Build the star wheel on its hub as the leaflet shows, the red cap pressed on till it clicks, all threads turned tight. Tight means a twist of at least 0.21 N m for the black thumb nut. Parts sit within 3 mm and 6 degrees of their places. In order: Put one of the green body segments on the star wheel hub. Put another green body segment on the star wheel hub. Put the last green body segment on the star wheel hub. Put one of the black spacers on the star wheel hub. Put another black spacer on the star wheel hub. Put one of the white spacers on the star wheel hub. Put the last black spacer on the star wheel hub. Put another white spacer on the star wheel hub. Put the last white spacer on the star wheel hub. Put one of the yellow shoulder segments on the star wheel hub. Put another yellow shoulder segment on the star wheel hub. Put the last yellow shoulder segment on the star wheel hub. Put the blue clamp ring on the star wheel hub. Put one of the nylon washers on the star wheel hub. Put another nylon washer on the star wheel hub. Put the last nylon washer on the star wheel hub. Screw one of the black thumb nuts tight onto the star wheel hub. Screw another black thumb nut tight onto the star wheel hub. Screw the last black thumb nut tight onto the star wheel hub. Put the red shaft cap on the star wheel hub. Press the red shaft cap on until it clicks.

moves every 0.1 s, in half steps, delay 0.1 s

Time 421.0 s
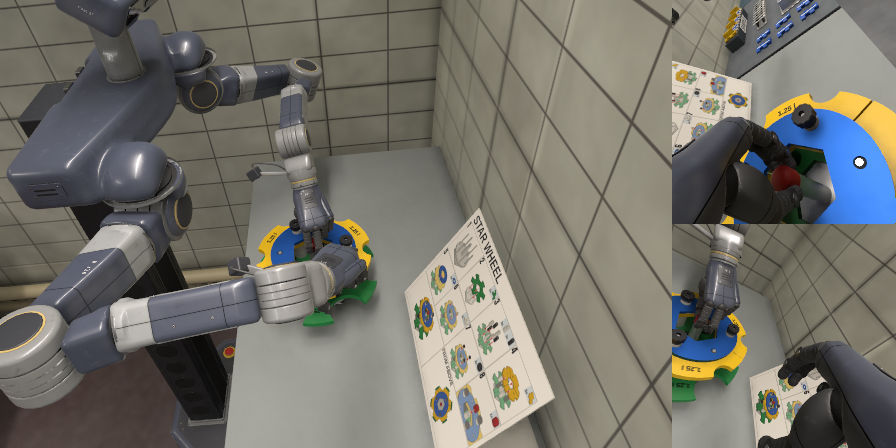C544 R485666379509598519542479588063t515508624i523586625m507585625r490540566l479539560e398622325 L467704444501600500470500595016t518467623i523437625m506434625r490457556l478458551e462655547

L499488503
L501486504
L501486504t502466484i498518493
L499490503
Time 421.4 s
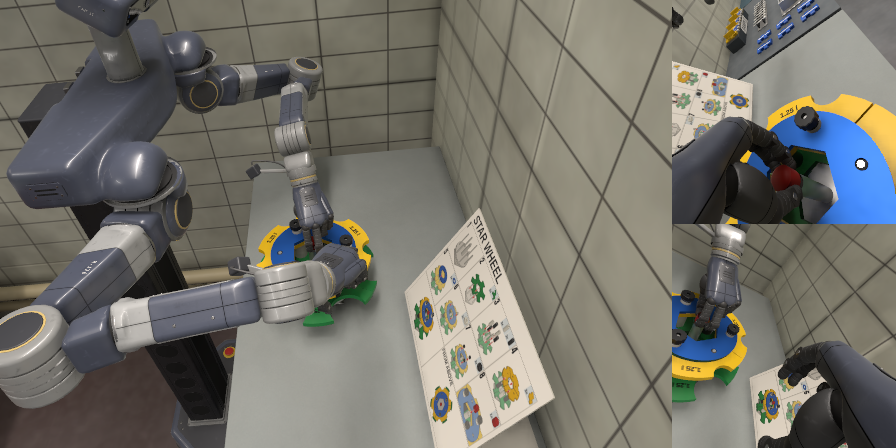C544 R485666379509598519542479588063t515508624i523586625m507585625r490540566l479539560e398622325 L467702444500600500470500595016t518467623i523437625m506434625r490457556l478458551e462655547

hold
L497506502
L498512501
L498516501
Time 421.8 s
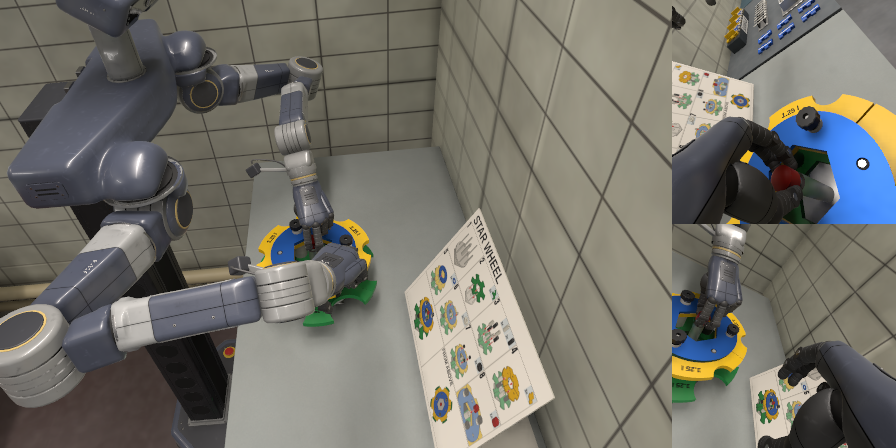C544 R485666380509598519542479588063t515508624i523586625m507585625r490540566l479539560e398622325 L467702444501600500470500595016t518467623i525437625m506434625r490457556l478458551e462654547

L499518503
L499514503
L501510504
L501508504
